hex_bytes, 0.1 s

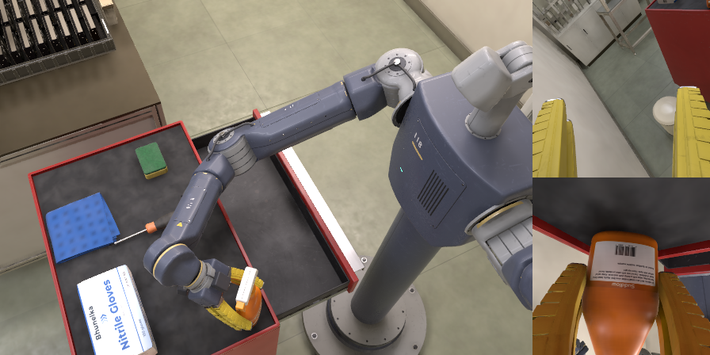R -24 1078 320, 69 70 -18, 25 0 97, 76. L 421 890 -56, -92 39 -10, 9 43 90, 110. Camera 2095, 1 85 53, 100 -1 0

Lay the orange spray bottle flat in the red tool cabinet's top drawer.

7E98007E9800800800673800800800800800800002
